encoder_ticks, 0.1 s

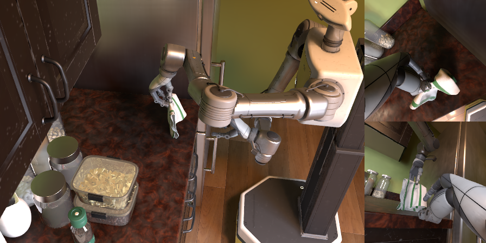R joints 23 -5 -80 92 -81 -102 98, 448 125 962, 90 -4 -43, 38 -37 85, 15, tips 15 29 134, 16 73 136, 7 47 80, -11 43 71. L joints 95 50 -84 106 86 -76 77, 640 91 1061, -37 0 -93, -93 1 37, 0, tips 17 -44 134, 27 -57 136, 4 -54 135, -11 -51 131. Torso joints 732. Camera 415 1296 2099, 10 -72 -69, -99 -14 1
2305,1990,1138,3089,1122,883,3163,15,15,29,134,16,73,136,7,47,80,-11,43,71,3125,2617,1090,3258,3023,1180,2921,0,17,-44,134,27,-57,136,4,-54,135,-11,-51,131,732

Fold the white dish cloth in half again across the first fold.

2305,1990,1138,3089,1122,883,3163,15,15,29,134,16,73,136,7,46,80,-11,43,71,3122,2622,1090,3254,3024,1181,2912,0,23,-89,107,18,-30,122,5,-41,128,-11,-51,131,732
